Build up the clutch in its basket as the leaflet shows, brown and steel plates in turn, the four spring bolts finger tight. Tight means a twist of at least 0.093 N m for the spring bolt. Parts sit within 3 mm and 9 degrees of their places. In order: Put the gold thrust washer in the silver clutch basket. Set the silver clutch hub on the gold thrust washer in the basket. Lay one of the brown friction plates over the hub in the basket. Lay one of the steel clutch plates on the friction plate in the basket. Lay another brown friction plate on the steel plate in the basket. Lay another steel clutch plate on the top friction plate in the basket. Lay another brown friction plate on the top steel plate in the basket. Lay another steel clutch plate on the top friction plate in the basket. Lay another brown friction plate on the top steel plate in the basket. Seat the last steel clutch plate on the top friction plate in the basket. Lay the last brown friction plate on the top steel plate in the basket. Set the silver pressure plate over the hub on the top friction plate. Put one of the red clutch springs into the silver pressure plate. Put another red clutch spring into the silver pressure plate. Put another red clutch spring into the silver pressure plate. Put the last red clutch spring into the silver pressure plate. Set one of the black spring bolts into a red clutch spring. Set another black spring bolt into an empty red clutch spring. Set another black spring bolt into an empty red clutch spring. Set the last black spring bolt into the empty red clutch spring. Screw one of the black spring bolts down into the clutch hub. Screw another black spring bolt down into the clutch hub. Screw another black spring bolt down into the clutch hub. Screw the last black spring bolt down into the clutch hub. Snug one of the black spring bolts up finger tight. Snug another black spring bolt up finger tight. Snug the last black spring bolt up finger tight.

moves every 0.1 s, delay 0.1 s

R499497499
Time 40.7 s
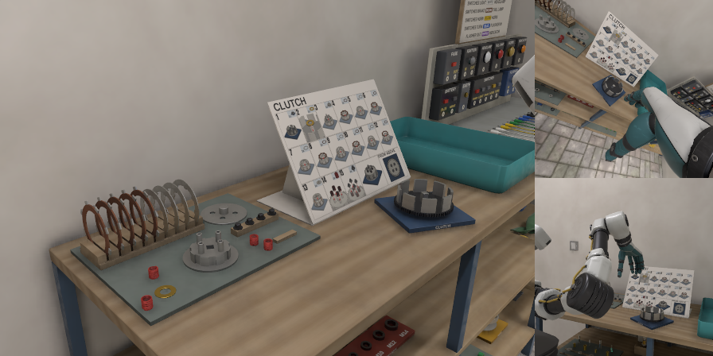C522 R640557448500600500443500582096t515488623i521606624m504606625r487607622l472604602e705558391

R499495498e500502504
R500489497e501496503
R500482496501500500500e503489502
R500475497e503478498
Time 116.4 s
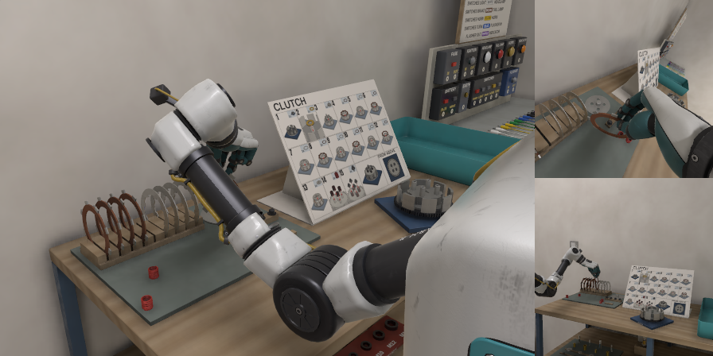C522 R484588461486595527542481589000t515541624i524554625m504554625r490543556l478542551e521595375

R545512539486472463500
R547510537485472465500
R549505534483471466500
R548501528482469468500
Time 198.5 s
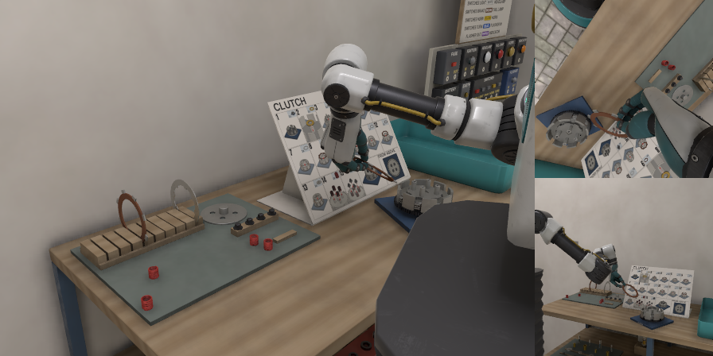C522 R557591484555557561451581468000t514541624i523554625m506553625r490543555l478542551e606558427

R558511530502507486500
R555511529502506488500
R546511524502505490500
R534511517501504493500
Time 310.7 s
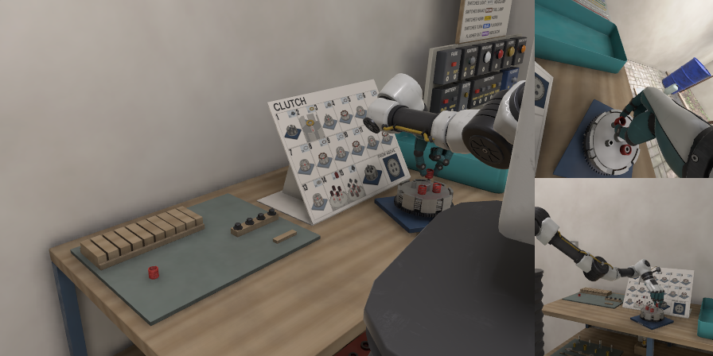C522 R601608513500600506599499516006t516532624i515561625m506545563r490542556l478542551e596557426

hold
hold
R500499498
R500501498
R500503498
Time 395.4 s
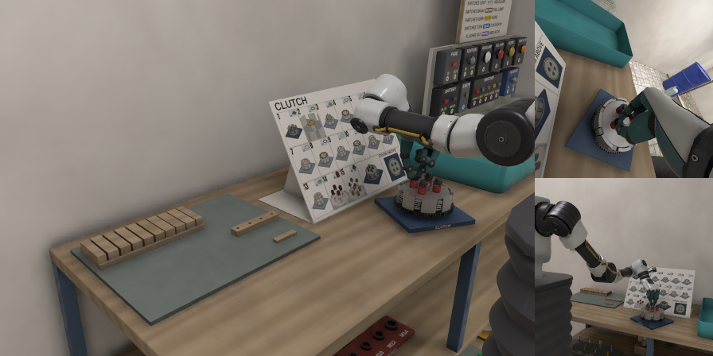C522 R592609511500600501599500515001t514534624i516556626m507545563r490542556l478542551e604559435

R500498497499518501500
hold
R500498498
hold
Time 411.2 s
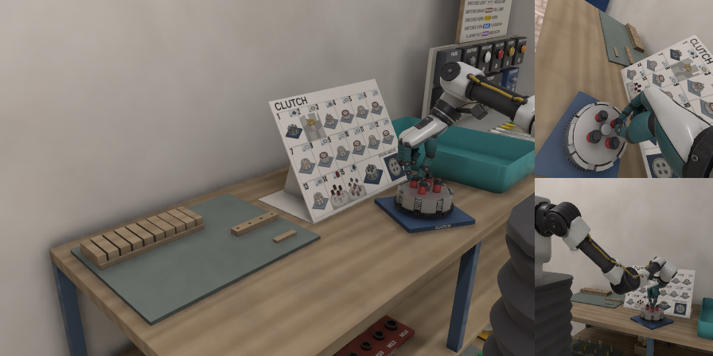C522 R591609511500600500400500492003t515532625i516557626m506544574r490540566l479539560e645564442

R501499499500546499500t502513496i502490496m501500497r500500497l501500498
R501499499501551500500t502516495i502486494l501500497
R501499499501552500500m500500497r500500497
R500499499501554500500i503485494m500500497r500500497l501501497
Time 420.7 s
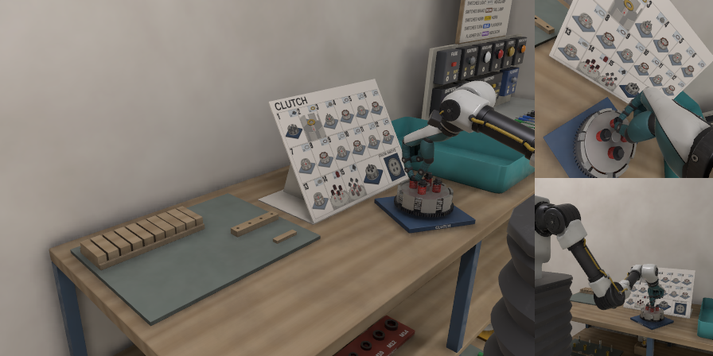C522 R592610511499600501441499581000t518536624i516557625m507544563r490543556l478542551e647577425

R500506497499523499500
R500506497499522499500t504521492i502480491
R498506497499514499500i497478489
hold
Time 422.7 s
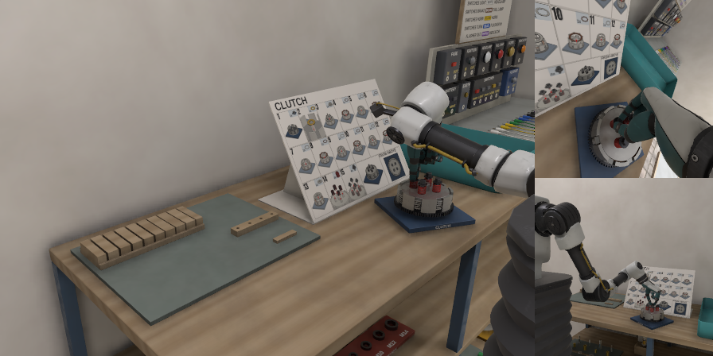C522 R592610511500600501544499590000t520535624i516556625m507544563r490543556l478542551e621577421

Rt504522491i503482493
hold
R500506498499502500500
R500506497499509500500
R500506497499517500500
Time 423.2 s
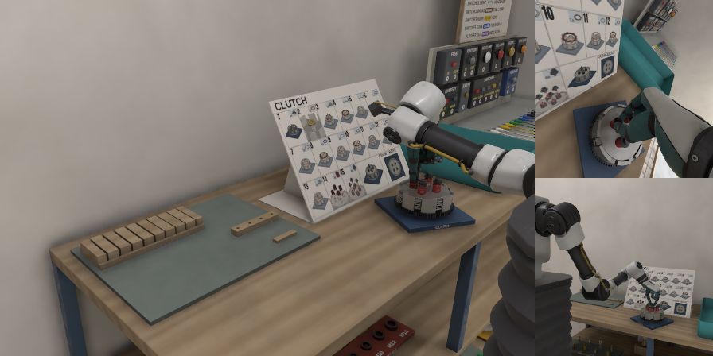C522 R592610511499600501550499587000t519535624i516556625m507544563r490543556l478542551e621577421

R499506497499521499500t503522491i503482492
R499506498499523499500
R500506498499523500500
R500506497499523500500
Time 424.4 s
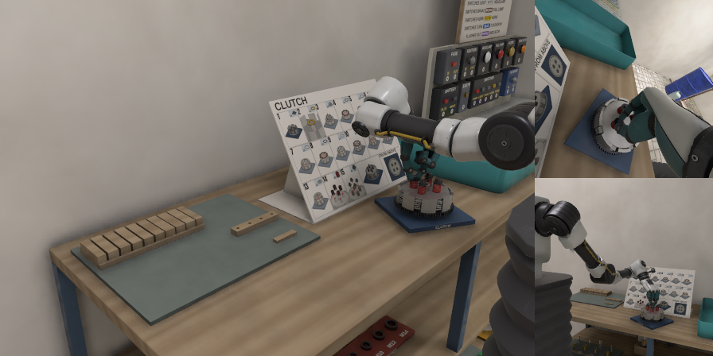C522 R592610511500600502596500526000t516535624i516556624m507544563r490543556l478542551e606562433

R500506497499507500500
R500506497499514500500
R500506497499518500500
R500506497499519500500
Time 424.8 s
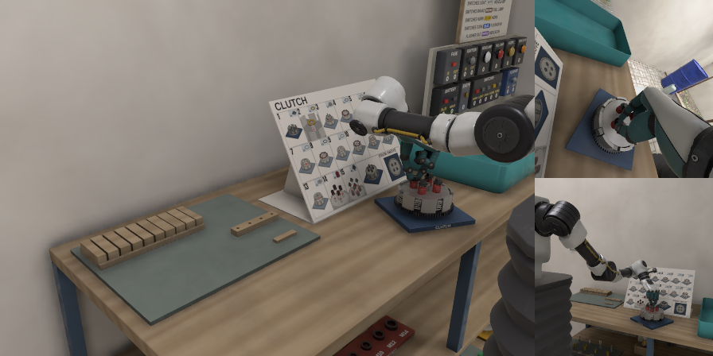C522 R592610511500600502599500515000t516535624i516556624m507544563r490543556l478542551e604559434

R500506497499519501500
R500506496499518501500
R500506496499512500500
hold
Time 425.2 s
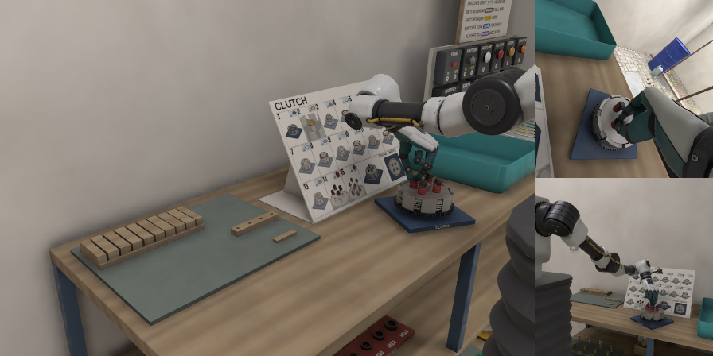C522 R592610511500600502600500490000t515535624i516556624m507544563r490543556l478542551e600550440

hold
hold
R500502497499493501500
R500500497499486501500
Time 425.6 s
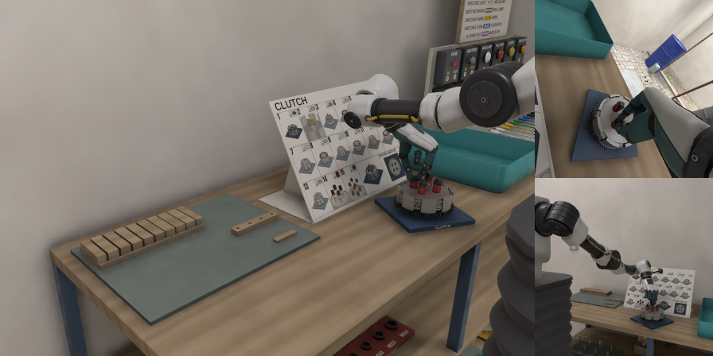C522 R592610511501600501599499489000t515535624i517556624m507544563r490543556l478542551e599547441

R500499497499488500500
R500499497
hold
hold
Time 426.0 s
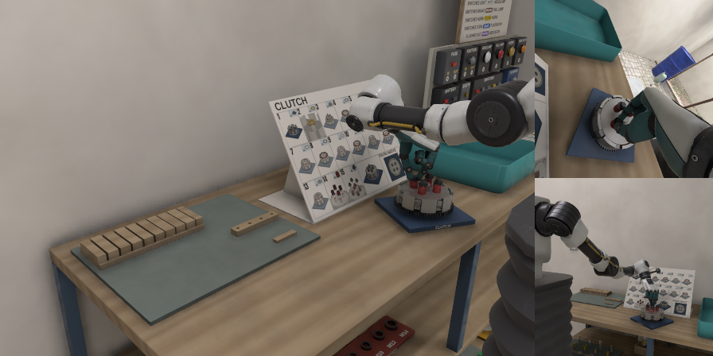C522 R592610511500600500600500502000t517535624i516556625m507544563r490543556l478542551e602554438

Rt503518494i502486495
Rt501506498i501495498
Rt500499500i500501500
Rt500497500i500503500
Rt500496500i499504500
hold
Rt501497500
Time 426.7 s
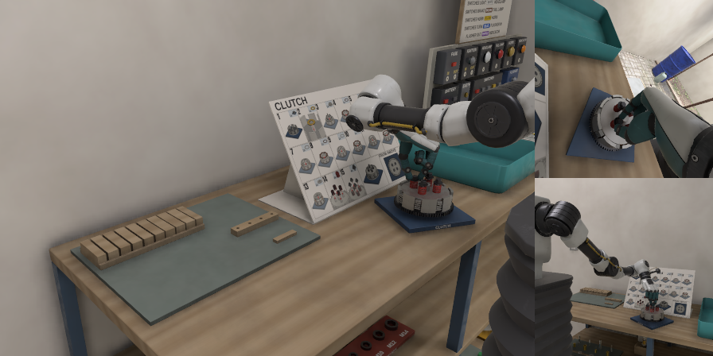C522 R592610510500600500600500502005t517532624i516559625m507544563r490543556l478542551e602554438

Ri500501500
hold
hold
R500489498500498500500
R500482498500494500500
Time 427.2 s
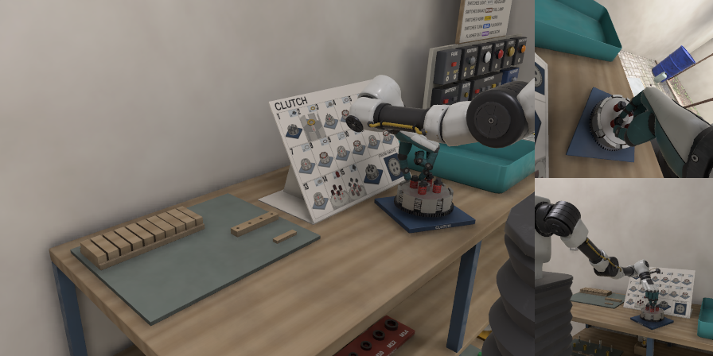C522 R592610510500600500600500502009t518529624i516561625m507544563r490543556l478542551e602554438

R502484497501481501500t499500500i500501500m500500503r500498503l500499503
R504492496501466500500t498500500i499502500m500499504r500499503
R506498495500454500500m499499508r500498506l501498506
R505498496500448500500r500499504l500499503
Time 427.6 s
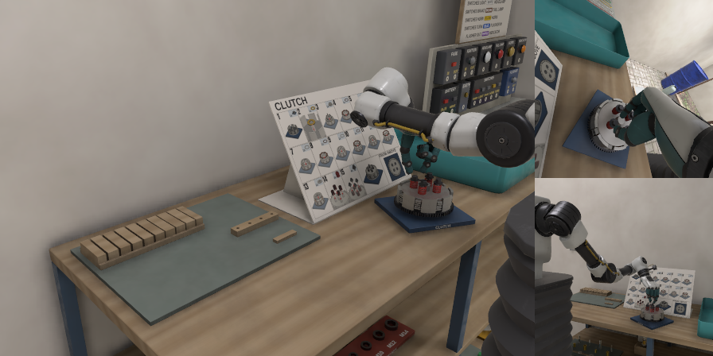C522 R593605510500600500596500527009t517529624i516562625m507544565r490542558l478541553e607563432

R506498496500447500500t499500500i500501500r500500504l500500503
R506497495501446499500m500500502r500500502l500500502
R506497496501447499500m500500502r500500502
R505498495500446500500m500500502r500500502
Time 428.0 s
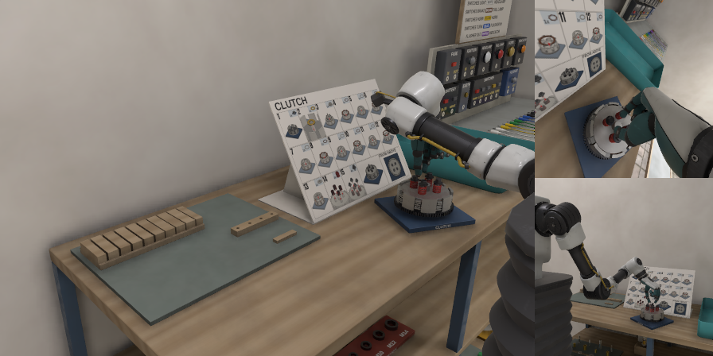C522 R595605509500600500554500584010t515529624i515564625m506543571r490541563l478540557e622577421

R505498496500446500500m500500502r500500502l501500501
R505498495500445500500m500501502r500499501
R505497495500446501500r500499501
R505497495499446501500l500499501
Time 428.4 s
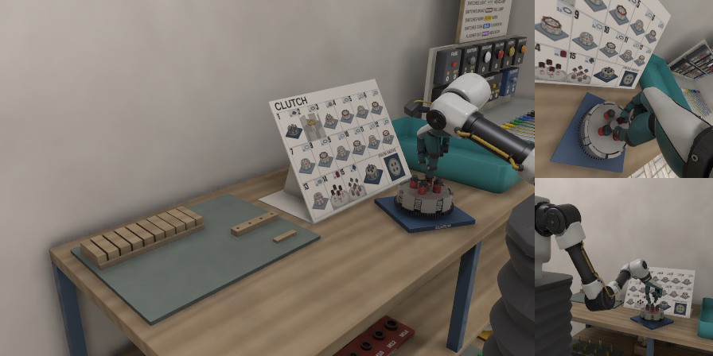C522 R597605507501600500481500598010t515529624i515565625m506543574r490541566l479540559e644581419

R505498496499447501500
R505498497499447500500
R506498497499447500500
R506497497499448501500
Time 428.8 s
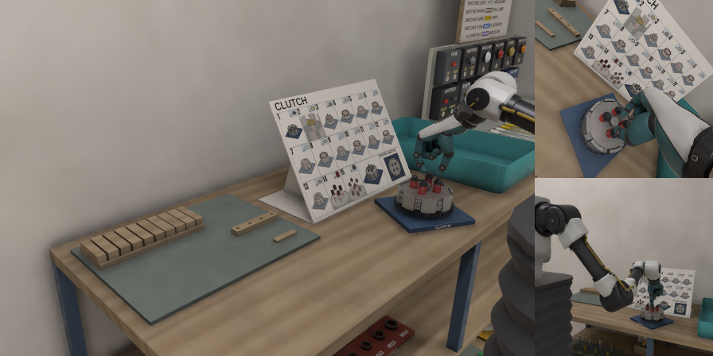C522 R599605505501600500419501559010t515529624i515565625m506544574r490540566l478539560e664572428

R506497497499449501500
R505497497499449501500
R504497497499451500500
R504497496499453500500
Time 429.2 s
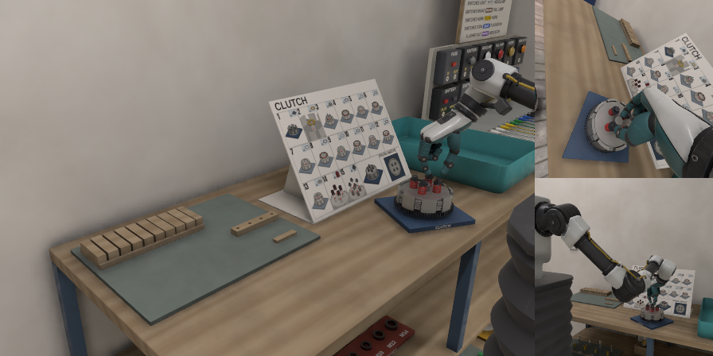C522 R602605504501600501400501491010t515529624i515565625m506544574r490540566l478539560e662564439

R503500496499461500500
R503503496498472500500
R502507497499484499500
R501509498499493499500
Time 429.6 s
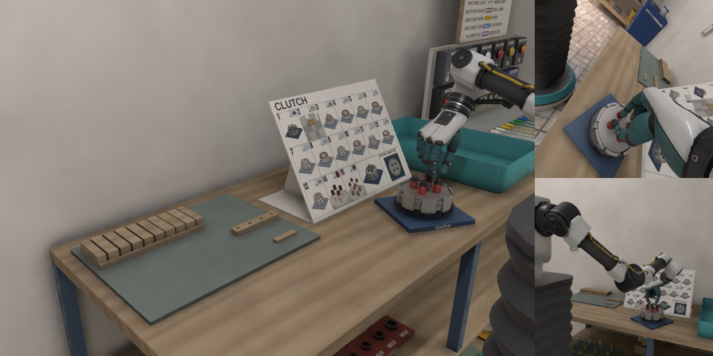C522 R603605504499600501420500441010t515529624i515565625m506544574r490540566l478539560e647559446

R500507498
hold
R500499498
hold
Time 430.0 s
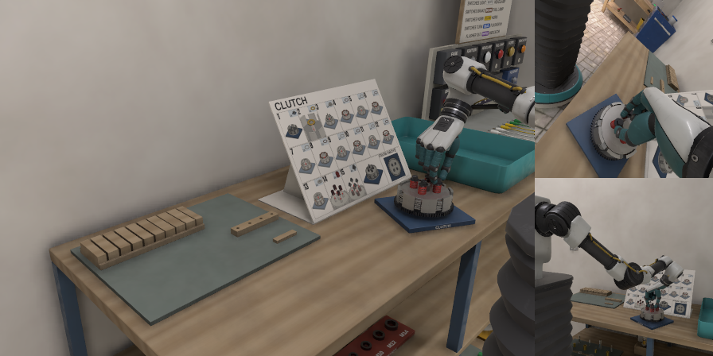C522 R603609503500600500423500436010t515529624i515565625m506544574r490540566l478539560e644559447

hold
R500498499501502500500t500504500i500497500
R500498499501503500500
R501498499t500504500
R501498499500503500500t500504500i500497500
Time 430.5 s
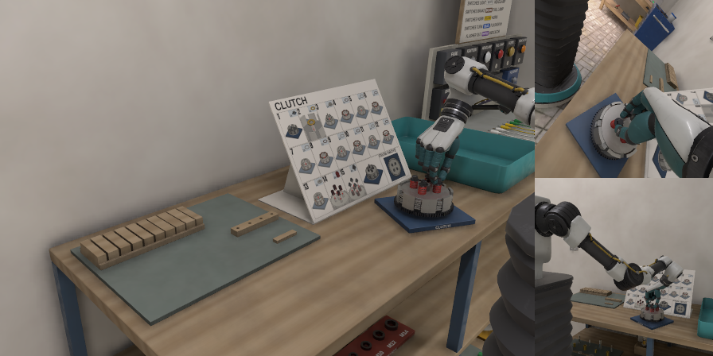C522 R603609503500600500422500438006t515532624i515562625m506544575r490540566l478539560e645559446

R500499499500512500500t500504500
R500499499500524500500t500499500i500497500
R501499498500539500500t500499500i501497501
R501498498500549500500i500496501
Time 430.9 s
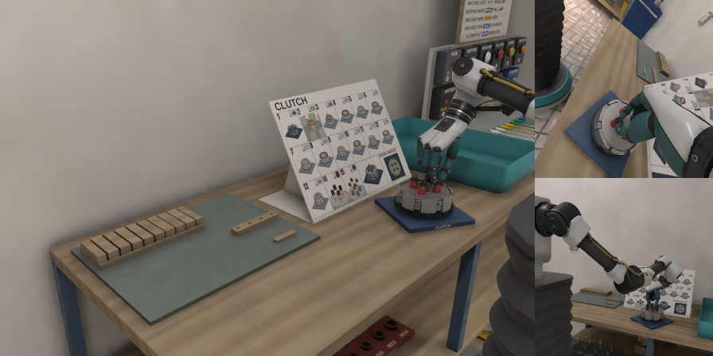C522 R603609504501600500410501457003t515533625i516560625m506544575r490540566l478539560e650561444

R501498498500552501500t500503499i500498499
R500499499501551501500t501509498i501493497m500500498r500500498l501501498
R500499500501549500500t501514496i502488495m500500497r500500497
R500499500501549500500t501513496i502486495m500500497r500500497l501500497
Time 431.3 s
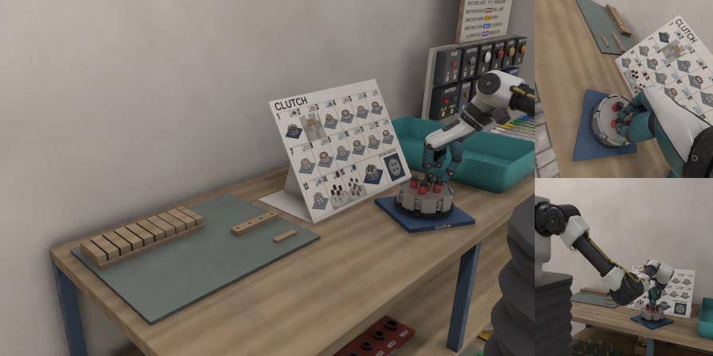C522 R603609503501600500403501525001t515535624i516559625m506544574r490540565l479539559e668566434

R500499500501550500500t502513496i502486495m500500497r500500497l501500497
R500499499501552500500m500500497r500500497
R501499499500555500500m500500497r500500497l500500498
R501499499500556500500m500500497r500500497l500500498
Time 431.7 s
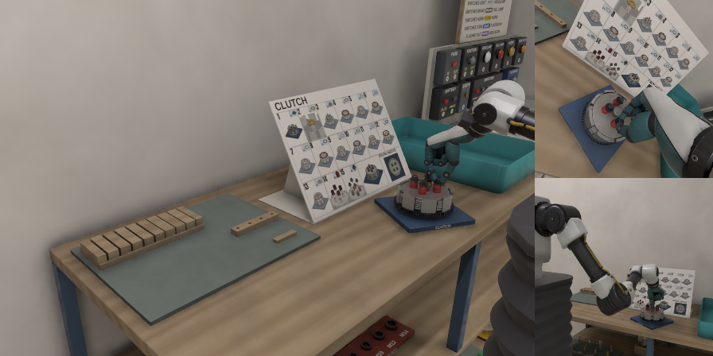C522 R603609504500600500435500576000t515536624i516558625m506544570r490540562l479539556e667574423

R501499500500557499500
R501499499500558499500i502487495m500500497r500501497l500501498
R501499499500559499500
R501498499500559499500m500500497l500501498
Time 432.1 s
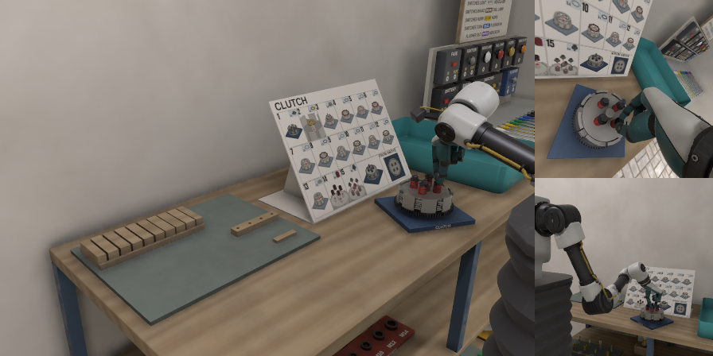C522 R603609504499600500508501600000t515536624i516558625m506544567r490540559l479540553e645582415

R501498498500559499500
R501498498500558499500m500500497r500501499l500501499
R501498498500554499500
R501497498500535499500
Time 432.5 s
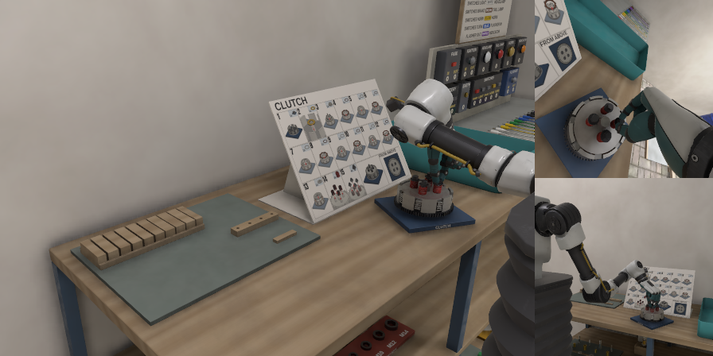C522 R604609504499600500584501554000t515536624i516558625m507545563r490541557l478541551e624578420

R501497498500514499500t501514495m500501500r499501499
R501498498
hold
hold
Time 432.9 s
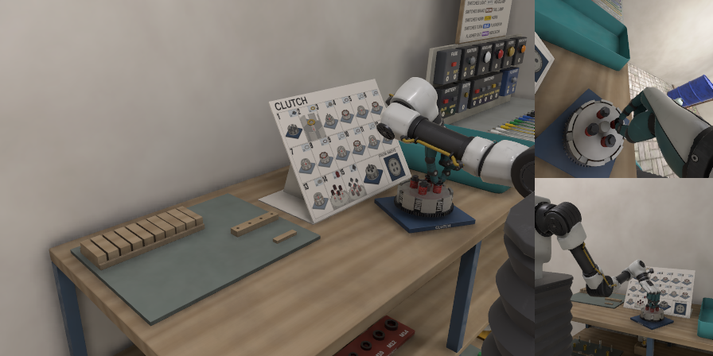C522 R604609504500600500594500534001t515535624i516557625m507545563r490542556l478541551e618574425

R500497498500494500500t501507498i501494498
R500495499500486500500t499500500i500499500
R500496499500469500500t500498500i500502500
R501497499501454501500t499496500i499504500
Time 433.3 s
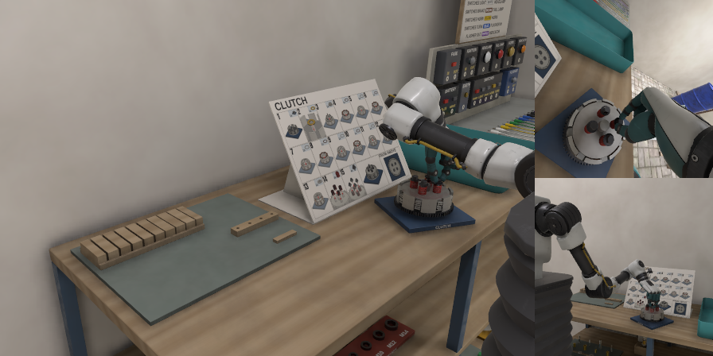C522 R604608504500600500589500545003t516534625i516558625m507545563r489542556l478541551e619575424

R501498499501446501500
R500497499501444500500t500498500
R499497500501444500500t500498500i500501500m500499503r500499502l500499502
R498498500500444500500i500502500m500499504r500499504l501497503
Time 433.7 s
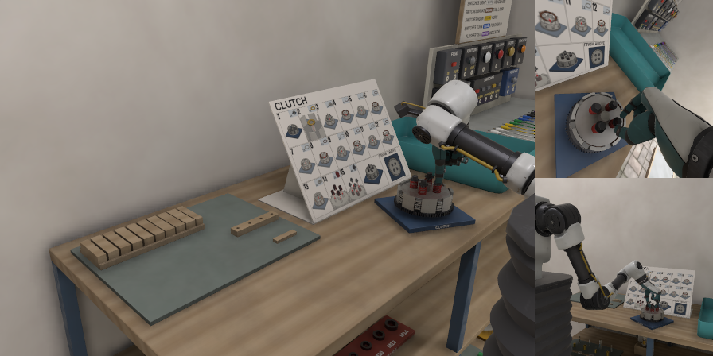C522 R604608504500600500537500593008t515531624i515562625m507545563r489542556l478541551e634582416

R498497500500443500500m500499507l501498505
R498497499501443501500m500500505r500499506
R498496499501443502500m500501504
R498497498500444501500m500500502r500499505l500500502
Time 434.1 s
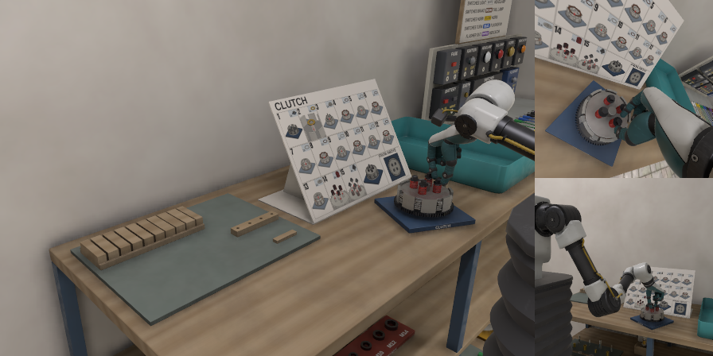C522 R604609504501600500462501592010t515530624i515564625m507544570r490540562l479539556e656580418

R498496498500446501500m499500502r500500502
R497497498500447501500m499500502r500500502l500500502
R497496499500448502500
R497496499500449502500m500500502l501500502
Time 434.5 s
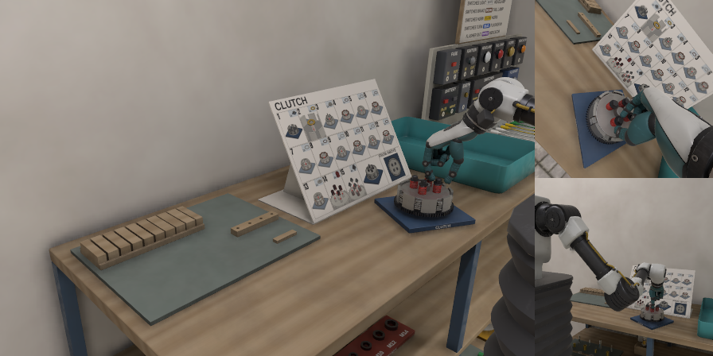C522 R604609504502600500409502542010t515530624i515564625m506544572r490540566l478539558e670569429

R498496499500449502500
R498497499500447501500m500499501
R498499498500449501500
R498499498500454501500
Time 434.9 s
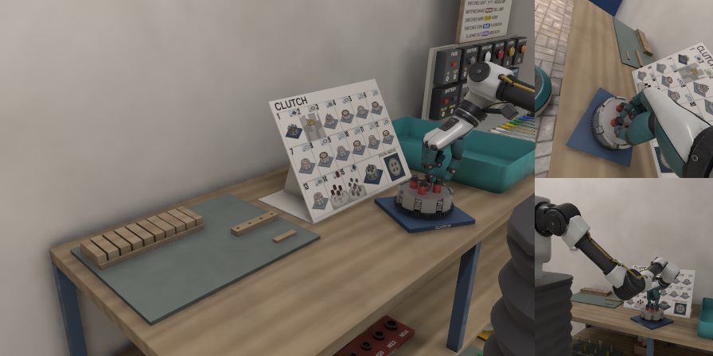C522 R604608504501600500404501473009t515530624i515564625m506544574r490540566l479539560e661563440

R498499498500466500500
R498498498500482500500
hold
hold
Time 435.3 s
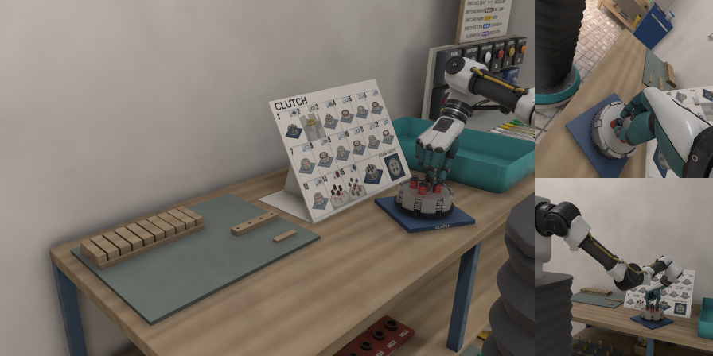C522 R603609503500600500421500438009t515530624i516564625m506543574r490540566l479539560e645560446

R501497499
hold
hold
hold
hold
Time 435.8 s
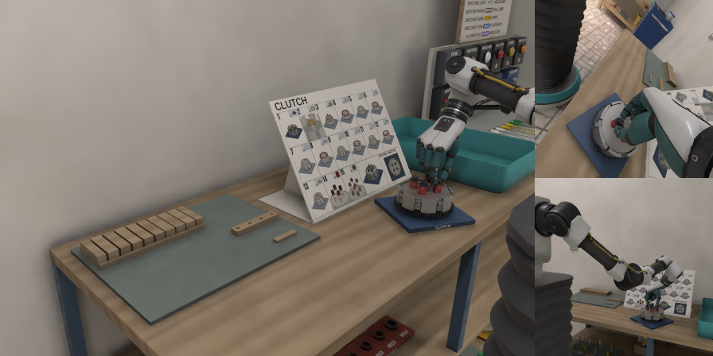C522 R603609504500600500421500439009t515530624i516564625m506543574r490540566l479539560e645559446

R499498499500508500500t500505500i500496500
R499498499500514500500
R500498499500511500500t500505500i500496500
R500498499500507500500t499500500i501495500
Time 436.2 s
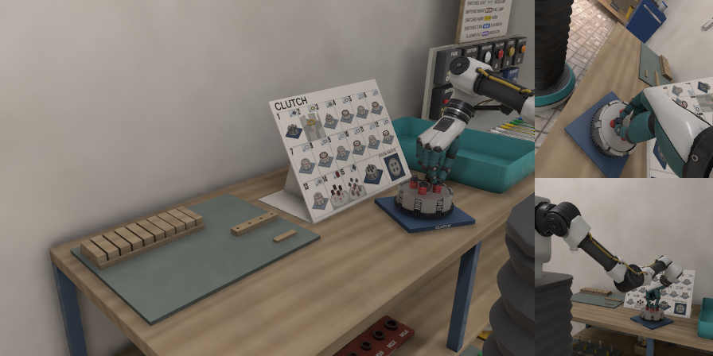C522 R603609504500600500414500448004t515533625i516561625m506543574r490540566l479539560e648560445

R500498499500513500500
R500499499501524500500i500497500
R501499498501537500500t501508498i500496498r500500499l500500499
R501498498500547500500t501513496i501491496m500500497r500500497l500500498
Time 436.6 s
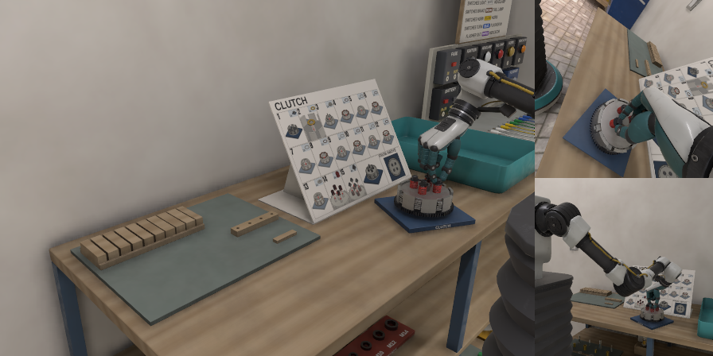C522 R603609504501600500405501470003t514532625i516557626m506543574r490540566l479539560e654562443

R501498498500551501500t502516495i502487495l501500497
R500498499501549501500t503514496m500500497r500500497
R500498499501548501500t503513496m500500497r500500497l501501497
R499498499501550500500m500500497r500500497
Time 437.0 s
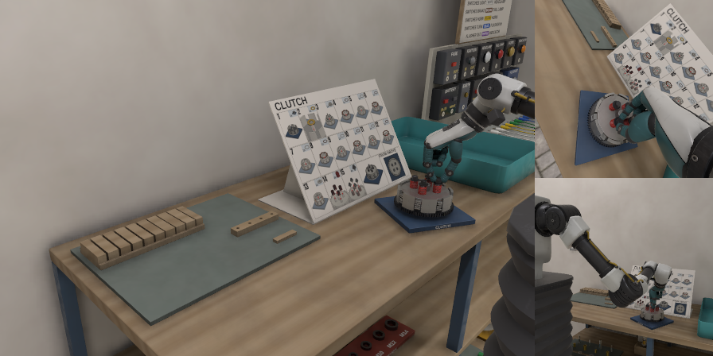C522 R603609504500600500404501529000t514536624i516557625m506544571r490540563l479539557e670567433

R499498499501552500500m500500497r500500497l500500498
R499498499501554500500m500500497r500501497l500500498
R500498499500555500500
R500498499500555499500m500500497r500501497l500501498
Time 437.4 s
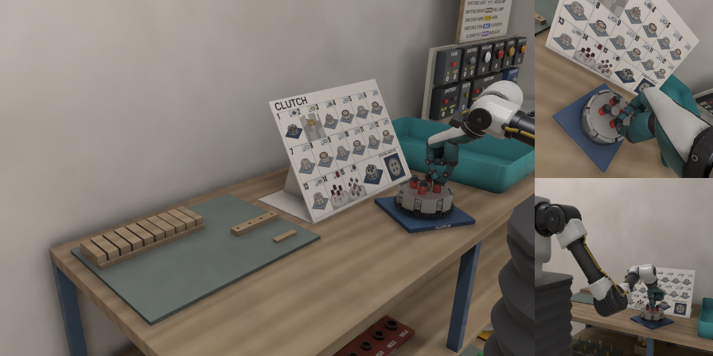C522 R603609504499600500455500589000t513536624i516557625m506544567r490540559l479540554e664576421

R499498499500557499500
R499498499500557499500m500500497r500501498l500501498
R499498499500556499500
R499498499500555498500
